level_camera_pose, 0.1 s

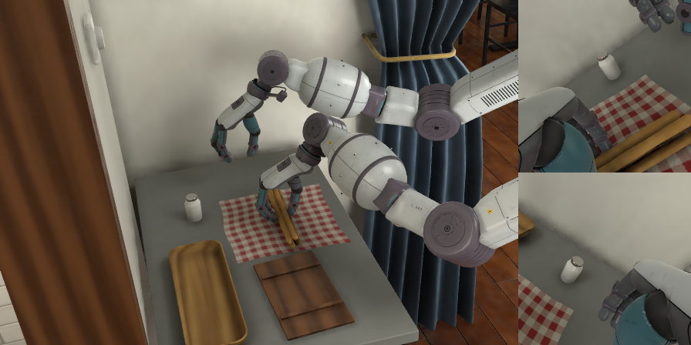R -135 944 1656, 0 100 0, -98 0 -19, 39, tips 22 28 153, 30 88 155, 6 88 154. L -33 1030 1491, -2 100 0, 98 2 19, 27, tips 21 -33 153, 30 -80 154, 5 -80 155. Base. Camera 1912, -4 52 85, 100 9 0
R466736664500600500402500481039t500500500i500500500m500500500 L492758623498600500598502519027t500500500i500500500m500500500 B500500500

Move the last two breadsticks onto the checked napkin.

Rt500501500 L492758623498600500598502519012t500493499i500504499m501502499
